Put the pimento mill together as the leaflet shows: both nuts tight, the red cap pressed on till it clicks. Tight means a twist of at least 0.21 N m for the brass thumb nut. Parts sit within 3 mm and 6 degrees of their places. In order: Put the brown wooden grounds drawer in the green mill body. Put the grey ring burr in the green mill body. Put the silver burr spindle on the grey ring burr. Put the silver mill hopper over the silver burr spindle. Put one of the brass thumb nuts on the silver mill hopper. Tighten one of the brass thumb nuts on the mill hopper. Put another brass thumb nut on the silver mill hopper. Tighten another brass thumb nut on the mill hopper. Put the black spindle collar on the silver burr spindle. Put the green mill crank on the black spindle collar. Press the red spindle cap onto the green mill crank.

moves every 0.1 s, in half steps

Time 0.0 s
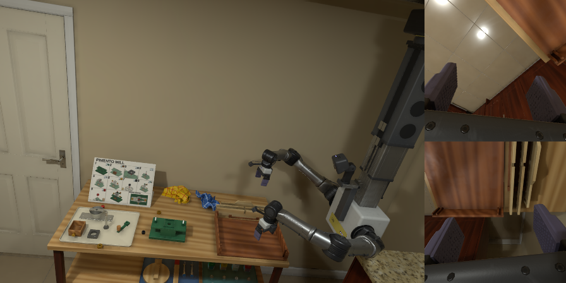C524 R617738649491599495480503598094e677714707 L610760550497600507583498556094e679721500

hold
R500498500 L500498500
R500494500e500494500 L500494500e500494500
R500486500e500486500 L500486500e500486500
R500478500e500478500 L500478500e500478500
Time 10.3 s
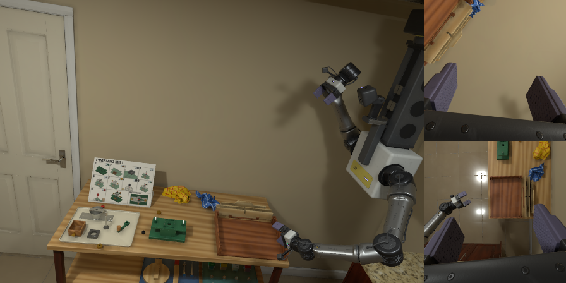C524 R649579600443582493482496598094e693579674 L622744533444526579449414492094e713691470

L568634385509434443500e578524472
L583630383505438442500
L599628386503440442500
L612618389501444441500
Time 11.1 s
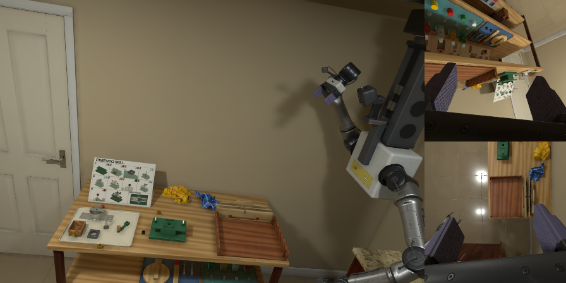C524 R649579600443582493482496598094e693579674 L666791490441576528431470434094e741693461

L631556431497462453500e545486486
L625546442496468457500e541482487
L615534450495472460500e532482490
L604526456496476465500e526484491
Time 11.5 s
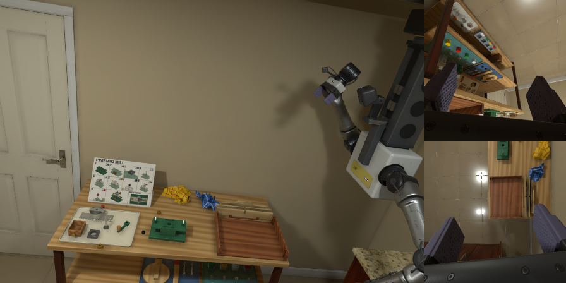C524 R649579600443582493482496598094e693579674 L692801477463592514442489419094e750689458

L590518464498478469500e522484492
L577512472497482473500e518486493
L561506479498486479500e513488494
L547504486499490486500e511492496
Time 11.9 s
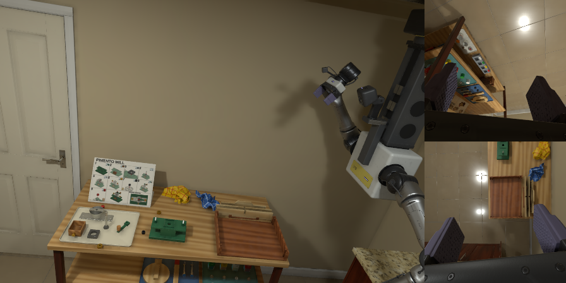C524 R649579600443582493482496598094e693579674 L708804471480598509452498412094e754686457

L532502490500494490500
L515502495499498494500
L502500498
hold
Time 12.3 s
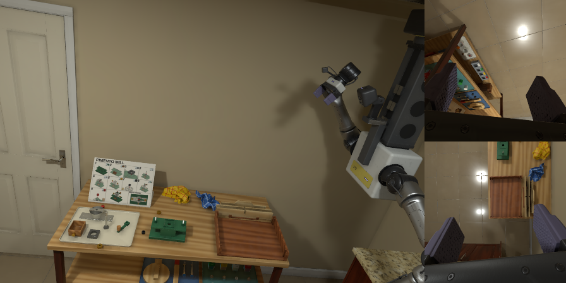C524 R649579600443582493482496598094e693579674 L713804470484598508455500411094e755686456

hold
hold
B502500499
B505500497
B509500495
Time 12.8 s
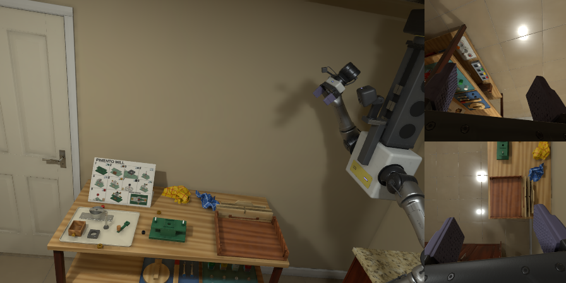C524 R648579601443582493482496598094e693579674 L711804470485598508455500411094e753686456

B513500492
B517500490
B521500488
B525501486
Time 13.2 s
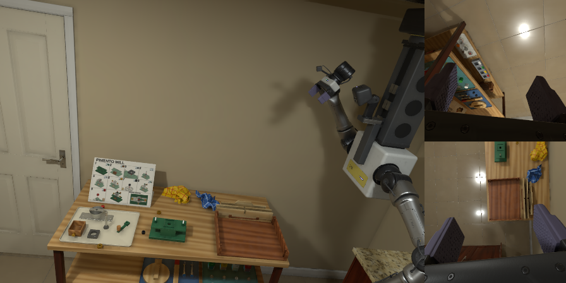C524 R641579603442582494485496599094e688579676 L701804471485598508452500412094e743686457

B528501483
B532501481
B536502479
B541503477
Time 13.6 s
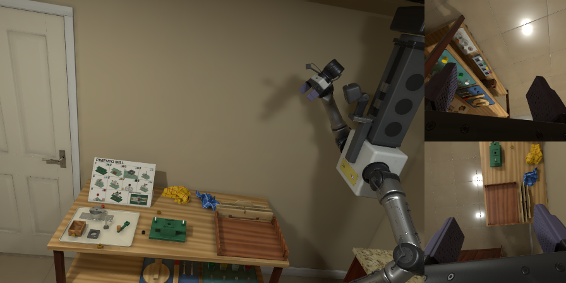C524 R629579609442582497490496599094e679579678 L682804474485598509448500415094e722686457

B544504475
B547505474
B550506472
B554507470
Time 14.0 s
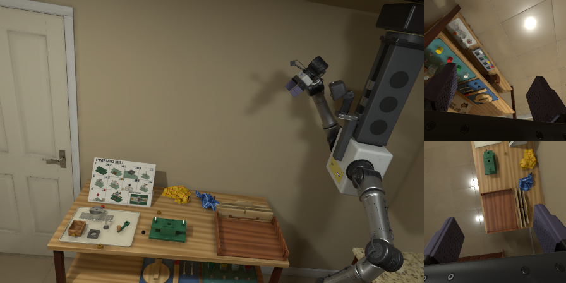C524 R610579616442582502497496600094e666579682 L653804478486598510441500419094e692686458

B558509468
B561511467
B563513466
B565515465
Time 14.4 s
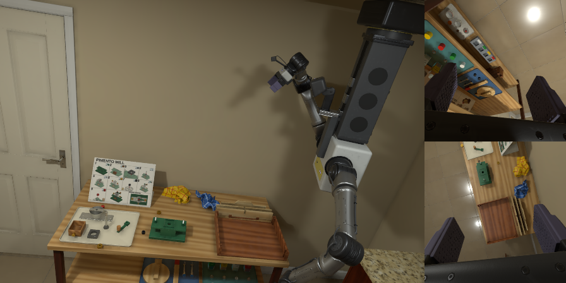C524 R587579626443582507507496600094e649579686 L616804484487598511434500425094e654686460

B567517463
B569520462
B570522461
B571524461
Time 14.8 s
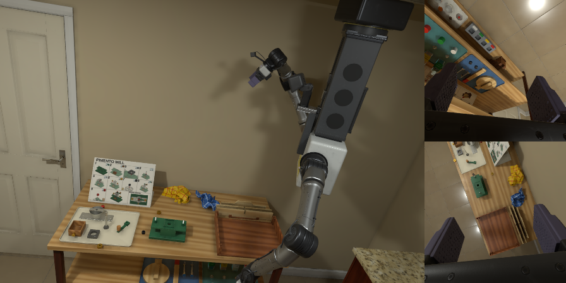C524 R561579637444582513518496598094e629579690 L575804492488599513426500433094e609686465

B572527460
B572530459
B572532459
B572534459
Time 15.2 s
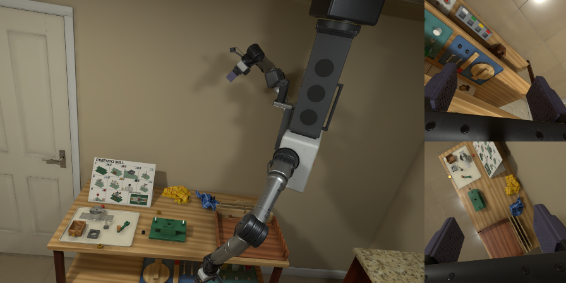C524 R534579648446582520529496596094e608579692 L531804503490598514419500442094e562686471

B571537459
B570539459
B568541459
B566542459
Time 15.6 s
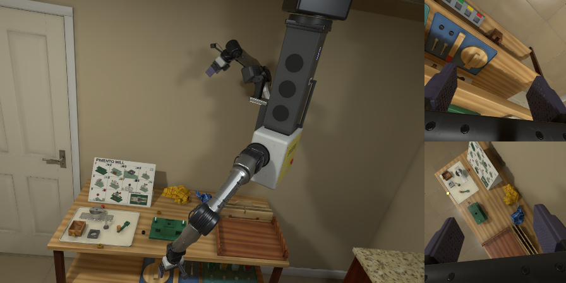C524 R508579658448582526540496592094e586579694 L487804515492598515413500452094e515686479

B564543460
B562544461
B559546461
B556546462
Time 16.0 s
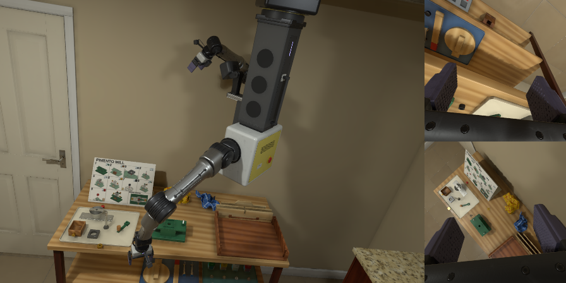C524 R484579667452582532550496586094e566579694 L447804527493598516408500462094e470686489

B553546463
B550545464
B547544465
B544544467
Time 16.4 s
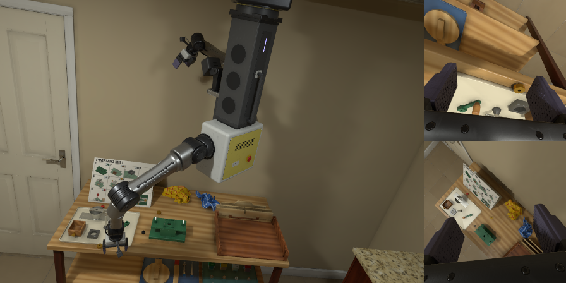C524 R464579675455582537559496581094e548579693 L413804539495598517404500472094e432686499

B540543468
B537542470
B534539471
B531537473
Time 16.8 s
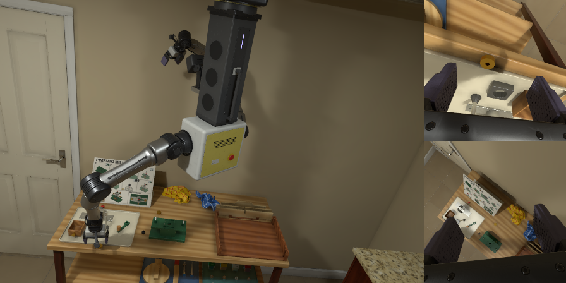C524 R448579680459582540566496575094e533579691 L385804550497599517402500480094e400686508

B528535474
B524533477
B522530479
B520527481
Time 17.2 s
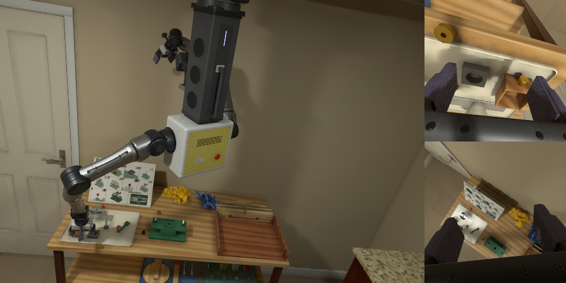C524 R437579684462582543571496570094e523579689 L365804558498599517401500487094e378686516

B517525483
B514522485
B512518487
B509515489
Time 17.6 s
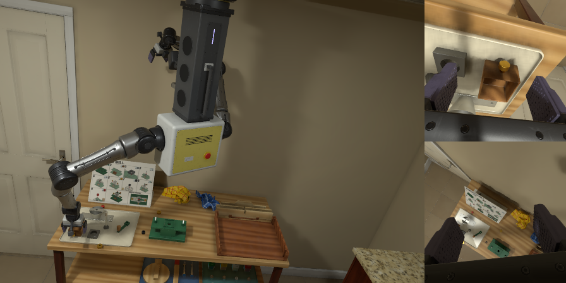C524 R430578687464582545574496567094e516579688 L352804564498598517400500492094e363686521

B507512492
B505508494
B503505497
hold
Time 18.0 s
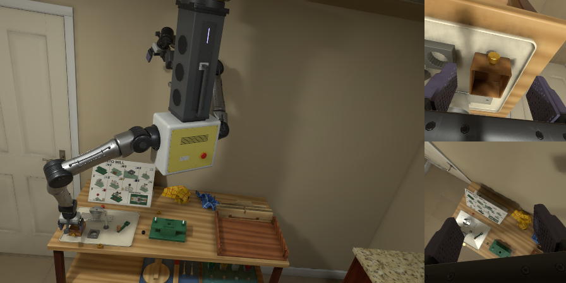C524 R427579688464582546575496566094e513579687 L348804567499598517400500493094e358686523

hold
hold
hold
hold
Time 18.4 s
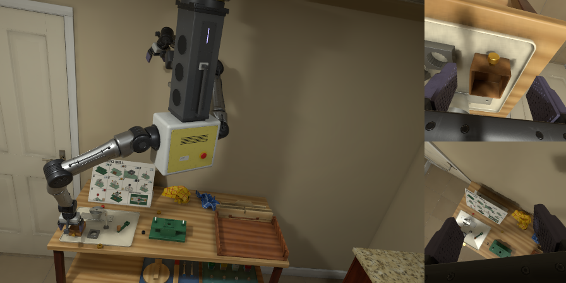C524 R427579688464582546575496566094e513579687 L348804566499598517400500493094e358686523

L501518516500502500500
L502538531
L505550538500504500500
L503548527
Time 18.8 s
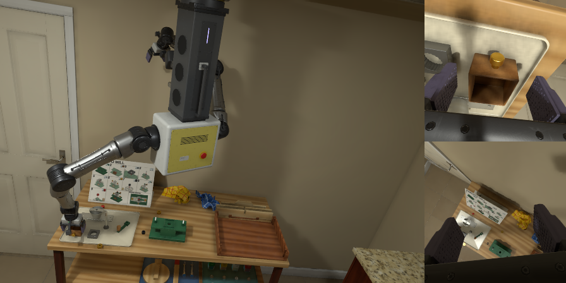C524 R427579688464582546575496566094e513579687 L348812572499598517400500495094e359693527

L501544514
L501540506
L500534500
L500528500
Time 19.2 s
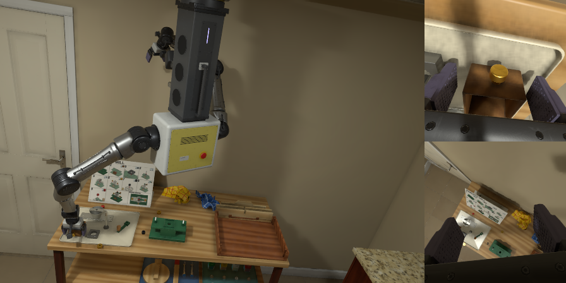C524 R427579688464582546575496566094e513579687 L348820573499598517400500495094e361700531

L500516500
hold
L498500500
L498500500500500500460
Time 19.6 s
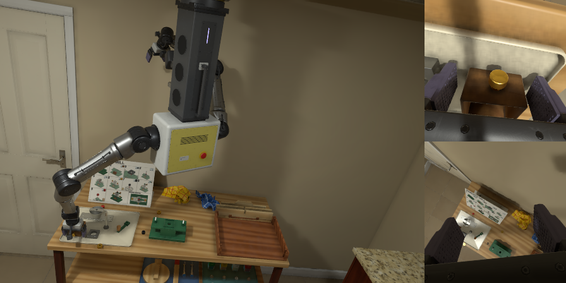C524 R427579688464582546575496566094e513579687 L348821573499599517400500495094e362702532

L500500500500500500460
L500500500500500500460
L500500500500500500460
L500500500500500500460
